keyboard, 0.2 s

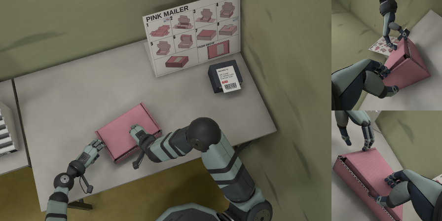R -109 1254 310, -4 100 5, -59 -6 80, 46, tips 13 16 104, 17 76 106, 3 74 105, -10 73 102. L -262 1273 267, 24 88 41, -46 47 -75, 36, tips 13 -15 104, 18 -64 105, 3 -64 105, -11 -64 102. Base. Camera 2143, 0 95 33, 100 0 0

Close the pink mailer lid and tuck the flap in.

R> d3 f3 s5 k1 z10 thumb 0 -10 0 index 0 -2 -1 middle 0 2 0 ring 0 1 0 L> x15
